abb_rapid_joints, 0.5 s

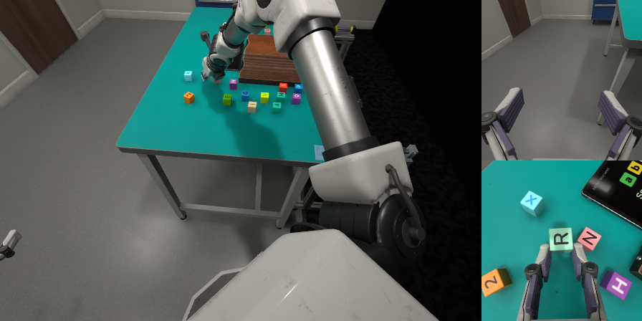R joints 126 19 80 -65 -5 -128, 765 -426 59, 65 -13 -75, -15 -99 3, 29. L joints 132 43 128 131 -54 -28, 569 300 55, 86 -41 -29, -46 -88 -10, 96. Torso joints 480. Camera 112 -46 533, 45 -37 -81, -64 -77 0
T_ROB_R: MoveAbsJ [125.5,19.0,79.7,-65.3,-5.4,-128.5], vmax, fine, tool0;
T_ROB_R: g_MoveTo 28.8;
T_ROB_L: MoveAbsJ [131.5,43.2,128.4,130.8,-54.0,-28.5], vmax, fine, tool0;
T_ROB_L: g_MoveTo 96.0;
Set_torso [480.3];

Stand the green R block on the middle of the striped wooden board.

T_ROB_R: MoveAbsJ [132.0,28.4,81.3,-72.2,-15.2,-122.5], vmax, fine, tool0;
T_ROB_R: g_MoveTo 0.0;
T_ROB_L: MoveAbsJ [131.5,43.1,128.3,130.8,-54.0,-28.4], vmax, fine, tool0;
